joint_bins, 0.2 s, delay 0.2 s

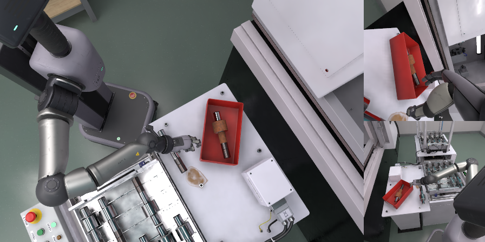R joints 131 64 36 125 -137 -35 49, 508 -168 133, 33 -16 -93, 81 56 19, 62, tips 13 2 104, 20 77 105, 5 76 105, -8 34 55. Torso joints 687. Camera 518 -290 1120, -6 21 -98, 97 26 0

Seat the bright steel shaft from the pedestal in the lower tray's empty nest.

123 138 121 130 113 131 126 198 128 128 128 128 128 128 128 128 128 128 128 128 128
